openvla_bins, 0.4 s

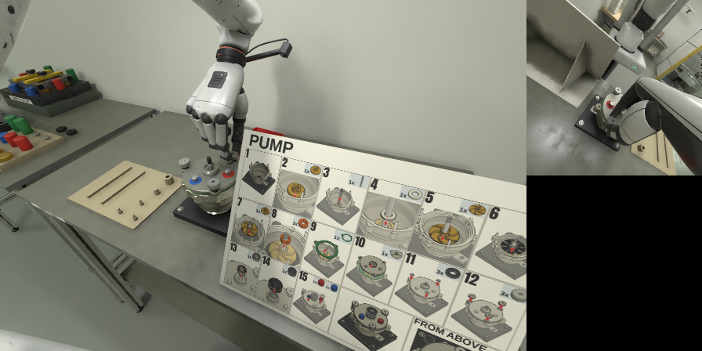R -74 -54 579, 5 78 63, -41 59 -69, 4, tips 20 49 176, 22 84 178, 9 64 89, -15 61 80, -31 60 72. Camera 1321, -5 -77 -63

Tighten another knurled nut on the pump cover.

128 128 128 128 128 128 7 126 115 131 127 139 131 128 128 130 127 128 129 128 127 129
